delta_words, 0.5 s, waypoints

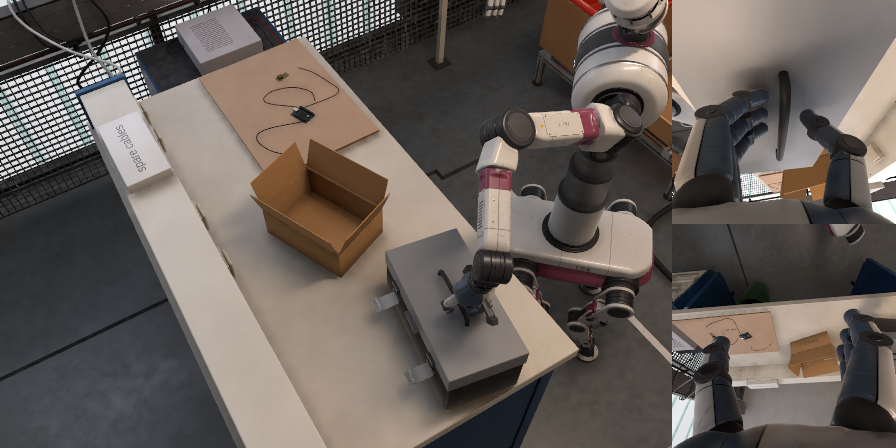R 341 1190 1719, -27 95 -15, 48 0 -88, 126, tips 0 -75 145, 23 74 147, 0 74 147, -23 74 147. L 210 1446 838, -20 97 16, -94 -14 -32, 37, tips 0 28 145, 23 -26 146, 0 -27 146, -23 -27 147. Camera 2525, -5 79 61, 100 7 0

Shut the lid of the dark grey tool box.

R right 0i500500500 L right 8 up 27 near 3 tipaway 0 open 46t500527500i500467500m500473500r500473500
